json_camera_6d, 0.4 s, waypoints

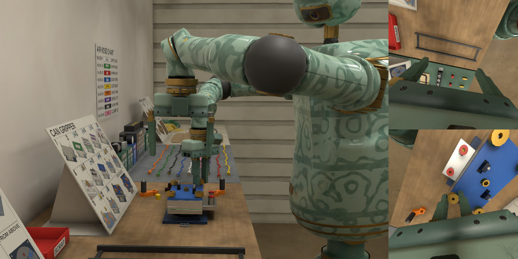R 19 147 1247, -1 99 12, -72 8 -68, 24. L -29 45 903, -1 99 10, 100 2 -4, 108. Base. Camera 384, 0 -99 -12
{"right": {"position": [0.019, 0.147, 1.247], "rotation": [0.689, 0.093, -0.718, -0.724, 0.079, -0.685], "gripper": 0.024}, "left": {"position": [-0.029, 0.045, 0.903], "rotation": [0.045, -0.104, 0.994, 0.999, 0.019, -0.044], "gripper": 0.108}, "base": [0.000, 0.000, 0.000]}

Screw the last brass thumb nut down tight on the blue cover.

{"right": {"position": [0.017, 0.148, 1.247], "rotation": [-0.062, 0.118, -0.991, -0.998, -0.018, 0.060], "gripper": 0.000}, "left": {"position": [-0.029, 0.045, 0.903], "rotation": [0.043, -0.103, 0.994, 0.999, 0.021, -0.041], "gripper": 0.108}, "base": [0.000, 0.000, 0.000]}
